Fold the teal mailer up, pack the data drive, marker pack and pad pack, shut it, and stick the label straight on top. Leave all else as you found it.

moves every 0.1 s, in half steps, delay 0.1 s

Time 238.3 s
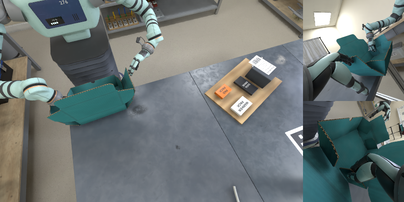C561 R408669329492595469592519534000t513533604i517543605m504543603e321634347 L475656382457578455524558578078t513506604i517416605m503415605e489645489

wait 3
Rm500495499
hold
hold
L490496501498496501500t500503499i501498500m500497500
L482496501494490502500i501497500
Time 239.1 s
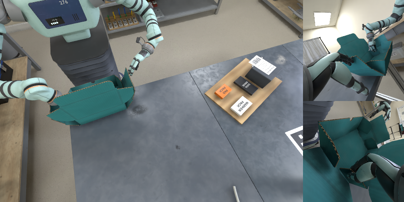C561 R407669329492595469592519534000t513533604i517543605m504543604e321634348 L475656382457578455524558578078t513506604i517416605m503415605e489645489

L479498499493488504500
L477498500495488503500t500501500i500498500
L475498500495486503500e451518509
L475498500492486502500
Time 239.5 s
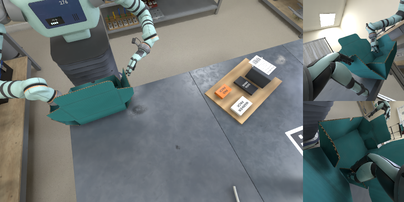C561 R407669329492595469592519534000t513533604i517543605m504543604e321634348 L471656381459575449516562577081t512509604i518413605m503413605e482648491

L475496500492486502500
L475496499493486504500
L477498498493486504500
L477498498494488502500i500498499
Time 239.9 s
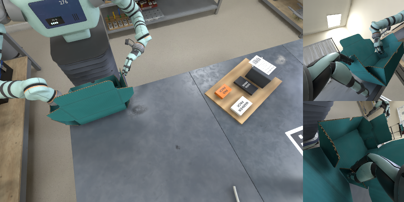C561 R407669329492595470592519534000t513533604i517543605m504543604e321634348 L466656381463571440506566575081t512509604i517414605m503413605e469652493

L479498499494488502500
L482496501495490503500i501497499
L488496501497494503500
hold
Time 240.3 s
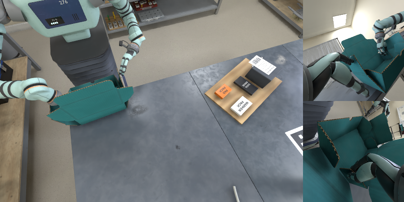C561 R407669329492595470592519534000t513533604i517543605m504543604e321634348 L461656380468568434498570572081t512509604i517415605m503413605e458653494

Li501497499
hold
hold
hold
